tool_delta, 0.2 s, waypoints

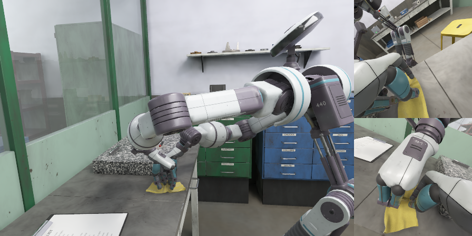R -68 536 1147, -2 98 -21, -98 2 18, 0, tips 22 49 153, 26 69 155, 9 56 78. L -73 526 1080, -1 100 -5, -99 0 16, 19, tips 22 -30 153, 23 -86 154, 9 -54 93. Camera 1401, -1 19 98, 100 4 0

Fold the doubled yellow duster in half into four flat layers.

R500500500500500500501t501514495i502487495m500500500 L500492499500500493496t499497500i500504500m500500500
